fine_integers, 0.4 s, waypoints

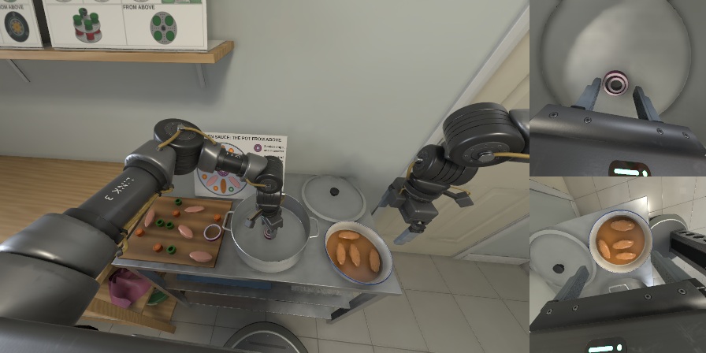R 440 -320 226, 0 0 -100, -100 2 0, 110. L 481 30 46, 0 0 -100, 81 59 0, 58. Base. Camera 132 8 665, 71 7 -70, 10 -99 0
43952,-32012,22595,-22038,22385,1,11000,48145,2986,4570,-14191,-28020,71,5768,0,0,0

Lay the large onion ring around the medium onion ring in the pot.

43929,-31969,22623,-22038,22386,-9,11000,47188,11321,12049,-14182,-28026,100,8038,-1,0,0
